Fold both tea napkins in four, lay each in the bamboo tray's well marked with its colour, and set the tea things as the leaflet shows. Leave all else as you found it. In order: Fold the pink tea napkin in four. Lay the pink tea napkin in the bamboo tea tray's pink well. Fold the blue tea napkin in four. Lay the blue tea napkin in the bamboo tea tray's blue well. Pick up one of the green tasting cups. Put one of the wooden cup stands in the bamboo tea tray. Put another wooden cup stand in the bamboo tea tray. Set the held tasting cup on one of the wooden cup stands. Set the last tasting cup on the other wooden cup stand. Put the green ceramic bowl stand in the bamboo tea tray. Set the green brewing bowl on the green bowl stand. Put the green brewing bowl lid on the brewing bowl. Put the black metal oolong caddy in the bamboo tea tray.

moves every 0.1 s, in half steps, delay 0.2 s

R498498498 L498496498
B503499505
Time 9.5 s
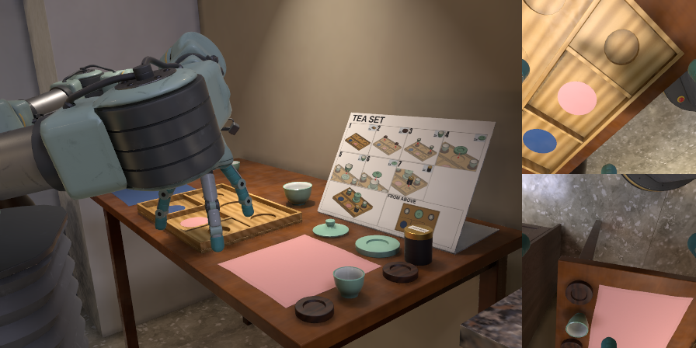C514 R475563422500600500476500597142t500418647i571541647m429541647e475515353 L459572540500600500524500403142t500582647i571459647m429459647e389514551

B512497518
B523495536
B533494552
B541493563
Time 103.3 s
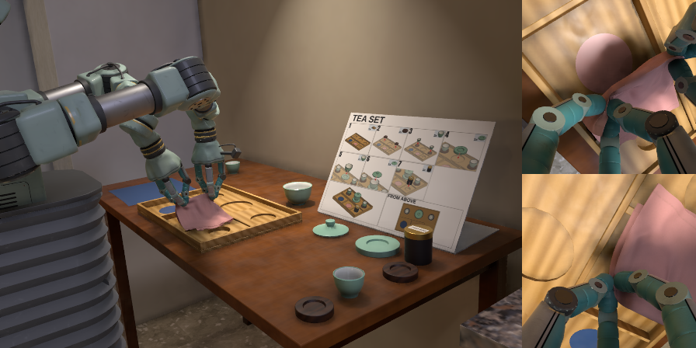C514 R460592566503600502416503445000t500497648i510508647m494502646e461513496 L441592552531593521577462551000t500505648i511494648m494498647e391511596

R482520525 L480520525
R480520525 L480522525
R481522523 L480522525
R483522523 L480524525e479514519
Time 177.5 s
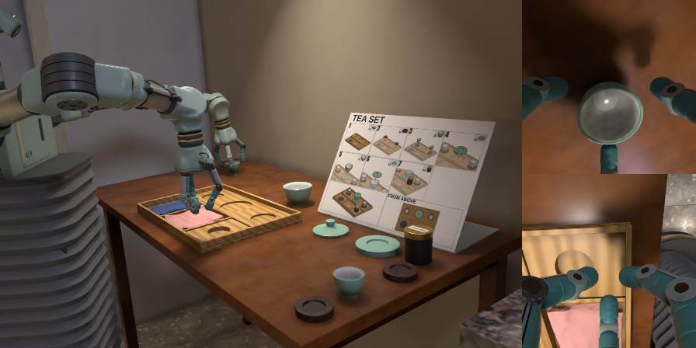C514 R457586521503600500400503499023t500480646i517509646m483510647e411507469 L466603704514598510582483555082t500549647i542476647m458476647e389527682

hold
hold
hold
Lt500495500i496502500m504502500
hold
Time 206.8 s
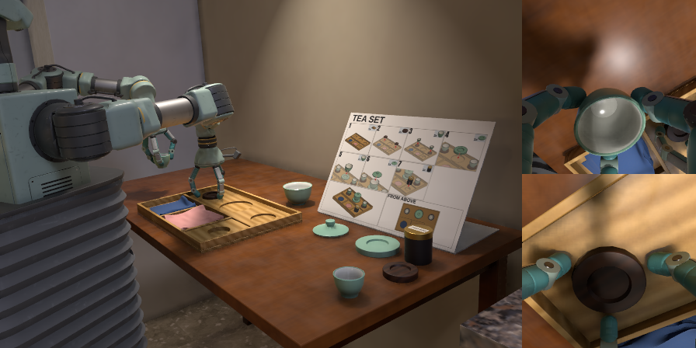C514 R454605616500600500455500410077t500454647i540523646m459523646e467529548 L411580640514598510582483555047t500530646i527484646m471484647e334510620

hold
R500492498
R500482498
R498470496
R498458496
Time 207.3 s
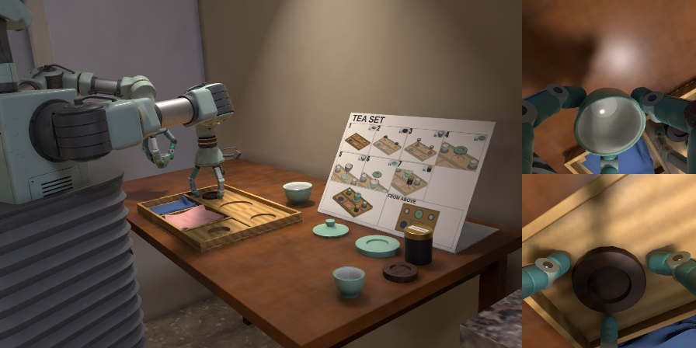C514 R454605616500600500455500410078t500453647i541523646m459523646e467529548 L411580640514598510582483555047t500530646i527485646m471484646e334510620

R498450494
R502448492
R503456490
hold
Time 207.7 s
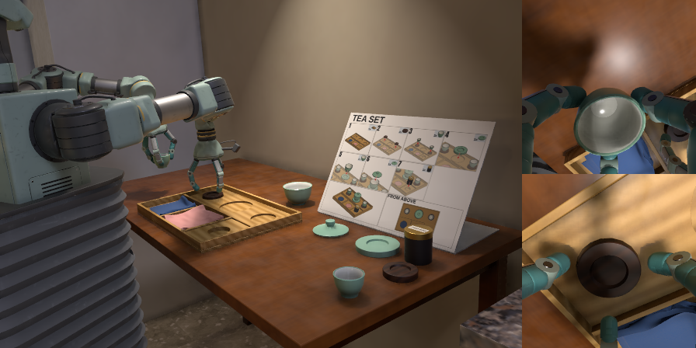C514 R454599616500600500455500410078t500453647i541523646m459524646e467525548 L411580640514598510582483555047t500530646i527485646m471484646e334510620

hold
R500496496
hold
hold
R509490479500504500500t500497500i503502500m497502500
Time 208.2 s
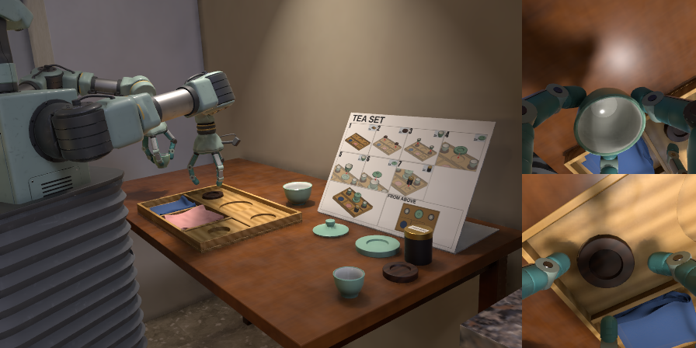C514 R454594615500600500455500410078t500453647i541523646m459524646e468522546 L411580640514598510582483555047t500530646i527485646m471484646e334510620

R523484457502508500500
R540476428502514500500m498501500
R554474407500518500500
R562474396500522500500
R565478392500522500500
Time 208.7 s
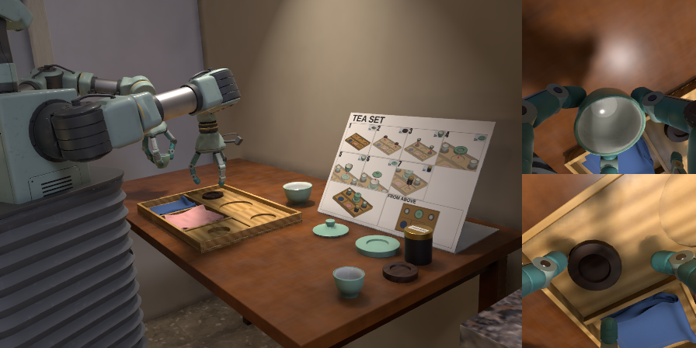C514 R457593610500600500452500412083t500451647i543525646m457525646e473519541 L411580641514598510582483555047t500530646i527485646m471484646e334510620

R566482394500524500500
R566486394498526500500
R566488394498528500500
R568490394498528500500
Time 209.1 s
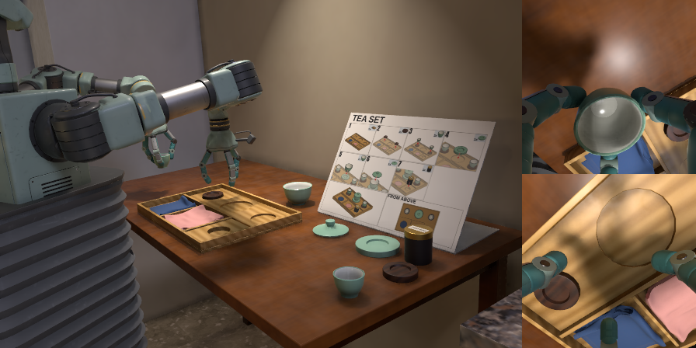C514 R468589592500600501441501419083t500451647i543525646m457525646e487516525 L411580640514598510582483555047t500530646i527485646m471484646e334510620

R568490394500528500500
R570490394500528500500 Li493502498m510508496
R568490394500528500500e530496398
R566492396498528500500
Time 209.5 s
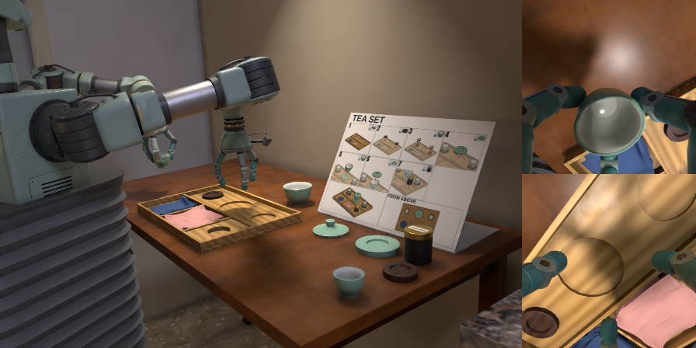C514 R480588575501600501429501430083t500451647i543525646m457525646e496515507 L411580640514598510582483555047t500530646i527485646m471484646e334510620

R564494396498528500500
R564496398498530500500
R566496396500530500500
R568494396500528500500
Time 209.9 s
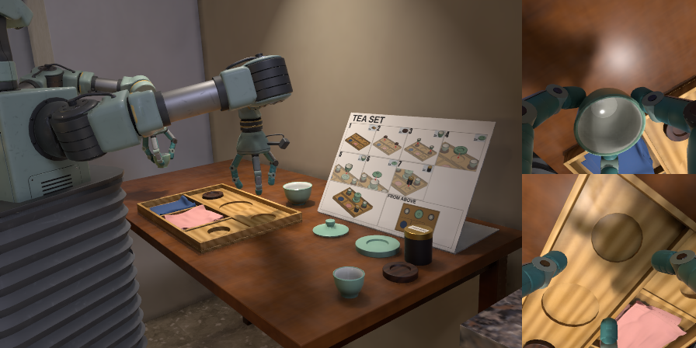C514 R492587557500600501418501442083t500451647i543525646m457525646e501514488 L412580640514598510582483555047t500530646i527484646m471484646e335509620

R568494396500528500500
R566496396498528500500
R566496398498528500500
R566496398498526500500
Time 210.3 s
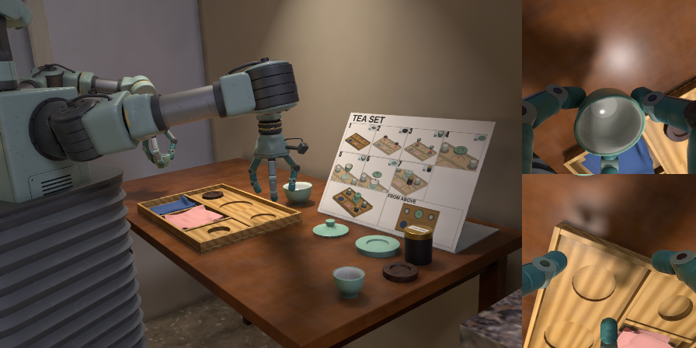C514 R504586540500600501410500457083t500451647i543525646m457525646e502517469 L412580640514598510582483555047t500530646i527484646m471484646e335510620

R568498398500526500500
R568500396500526500500
R572502396500528498500
R572502398498528498500
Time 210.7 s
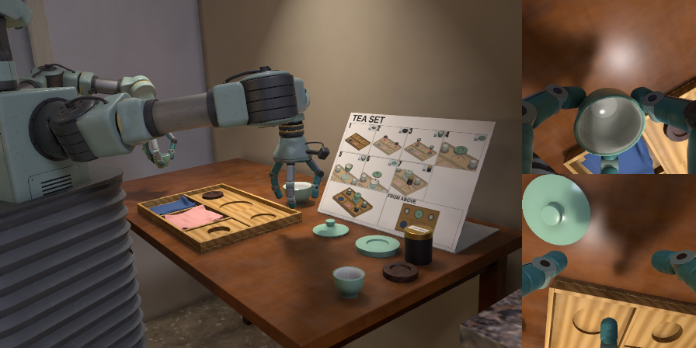C514 R516586523500600500404500472083t500451647i543525646m457525646e500521454 L412580640514598510582483555047t500530646i527484646m471484646e335510620

R572502398498528498500
R572502398498526500500 Li493504498m511507497
R570502398500526500500
R572502400500526500500
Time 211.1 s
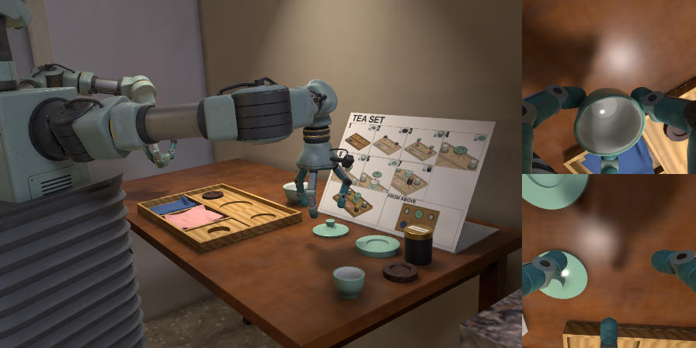C514 R529587506500600500401500488083t500451647i543525646m457525646e497525442 L412580640514598510582483555047t500530646i527484646m471484646e335510620

R570502402500526498500
R570504402498526498500
R570510402498522498500
R570516404498518500500
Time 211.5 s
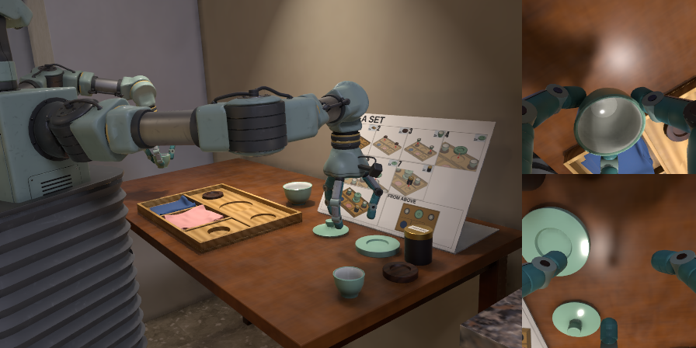C514 R542588489500600501400500503083t500451647i543525646m457525646e494528436 L412580640514598510582483555047t500530646i527484646m471484647e335510621

R565522414500514498500
R557522425500512498500
R544520441500508498500
R531514456498506498500
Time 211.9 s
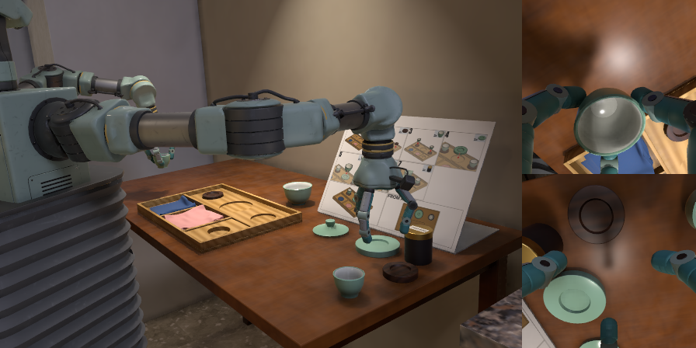C514 R554591473500600500401499515083t500451647i543525646m457525646e494529435 L412580640514598510582483555047t500530646i527484646m471484647e335510621

R516506473
hold
hold
hold
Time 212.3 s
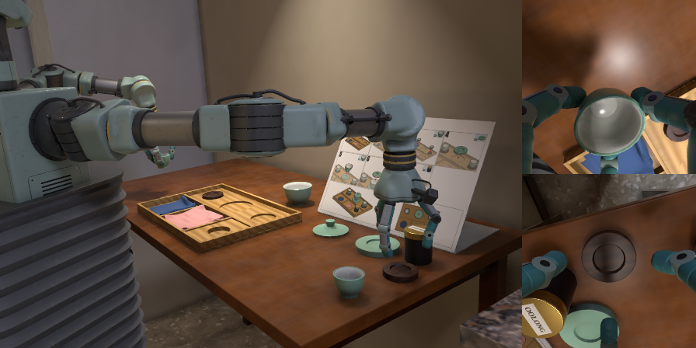C514 R561595464500600500402500519083t500451647i543525646m457525646e495529438 L412580640514598510582483555047t500530646i527484646m471484647e334510621

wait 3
R494494502
R494494504
hold
hold
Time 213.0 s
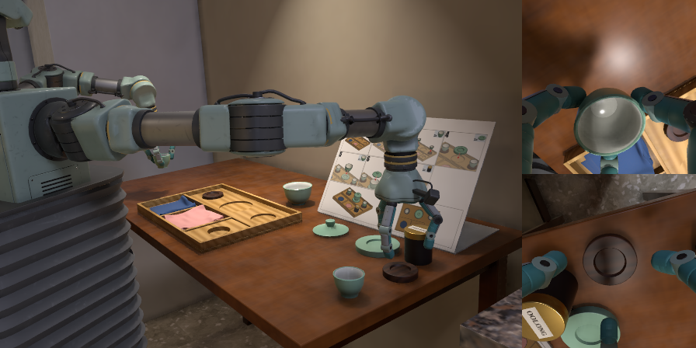C514 R561595464501600500402501519083t500451647i543525646m457525646e495529437 L412580640514598510582483555047t500530646i527484646m471484647e334510621

hold
R496512500
R496530500
R496544500
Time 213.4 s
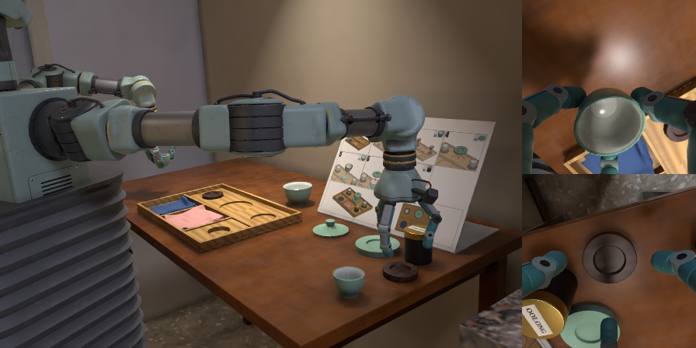C514 R561594465501600500402501519083t500451647i543525646m457525646e495529437 L412580640514598510582483555047t500530646i527484646m471484647e335510621

R498546500
R496542500
R496538500
R494528500
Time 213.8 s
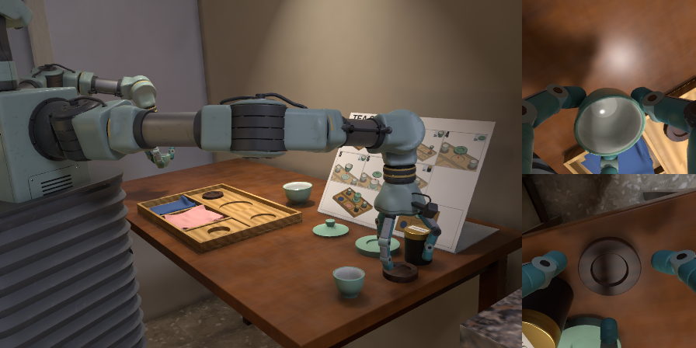C514 R561602465500600500402500519083t500451647i543525646m457525646e496530438 L412580640514598510582483555047t500530646i527484646m471484647e335510621

R496520500
R496510500
R496506500
hold
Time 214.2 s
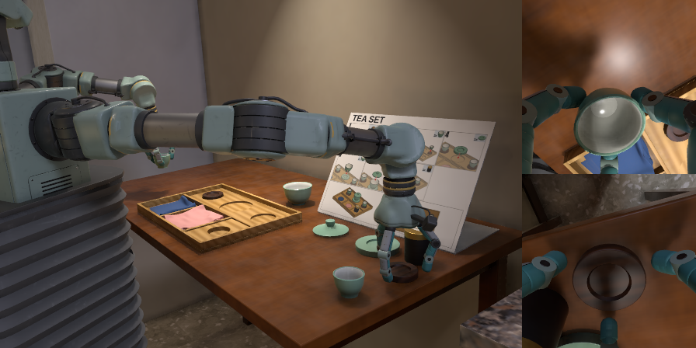C514 R561607465501600500402501519083t500451647i543525646m457525646e496531440 L412580640514598510582483555047t500530646i527484646m471484647e335510621

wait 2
Rt500504500i496498500m504498500
Rt500505500
Rt500505500i496498500m504497500
Rt500505500i496498500m504497500
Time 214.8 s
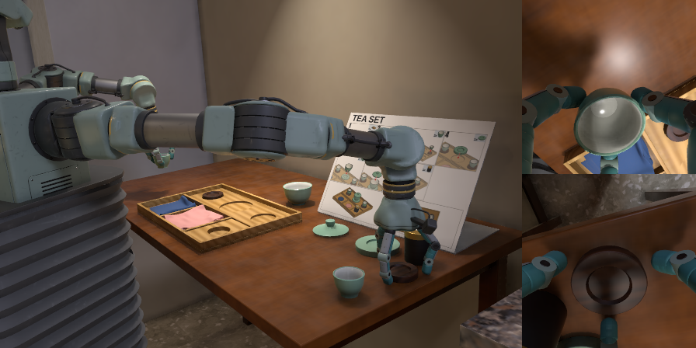C514 R561608465501600500402501519082t500451647i543525646m457525646e496531440 L412580640514598510582483555047t500530646i527484646m471484647e334510621

Rt500505500i496498500m504497500
Rt500505500i496498500m504498500
Rt500505500i496498500m504498500
Rt500505500i496497500m504498500
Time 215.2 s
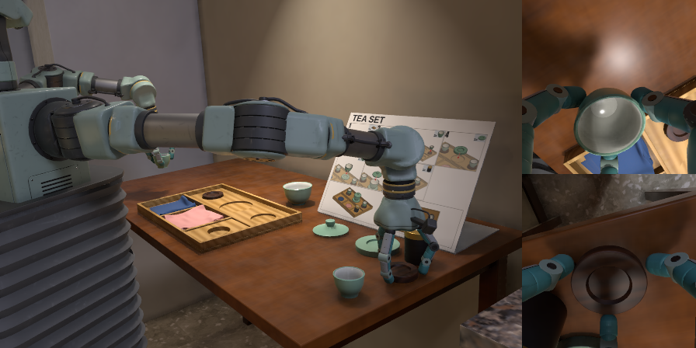C514 R561608465501600500402501519070t500458647i538522646m462521646e496531440 L412580640514598510582483555047t500530646i527484646m471484647e334510621

Rt500499500i500499500m504498500
Rt500502499i497498499
Rt500506498i492496498m507496498
Rt500510498i489494498m509495498
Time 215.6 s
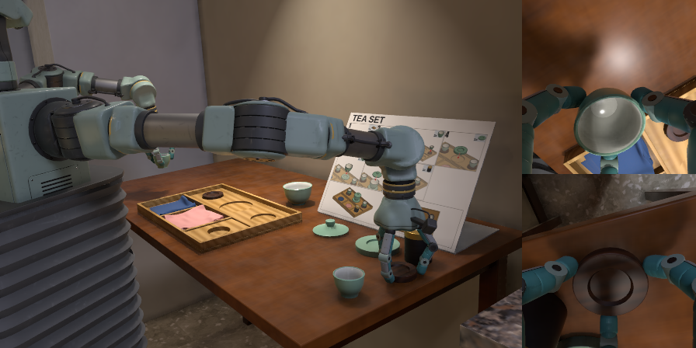C514 R561608465501600500402501519065t500461647i536521647m465520647e496531440 L412580640514598510582483555047t500530646i527484646m471484647e334510621

hold
Rm509495498
hold
R496494500
